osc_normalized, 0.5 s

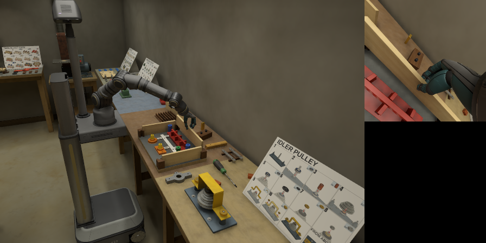R 498 -345 121, -6 0 -100, 100 3 -6, 7, tips 12 29 105, 18 48 105, 3 48 105. Base. Camera -86 -1513 765, 38 82 -42, 91 -41 2

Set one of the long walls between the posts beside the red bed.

[-0.003, 0.011, -0.021, -0.029, 0.005, -0.001, 1.00, 0.009, 0.000, 0.000, 0.000, 0.000, 0.000, 0.000, 0.000, 0.000, 0.000, 0.000, 0.000]
